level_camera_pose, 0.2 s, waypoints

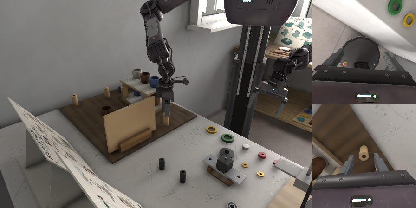R 39 535 891, 0 100 0, 15 0 -99, 53. L 484 533 889, -26 96 -11, -90 -20 40, 110. Base. Camera 1322, -1 49 87, 100 1 0
R510634473500600500515500401053 L621633472474596489410480540110 B500500500

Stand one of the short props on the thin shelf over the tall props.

R510641473500600500515500401053
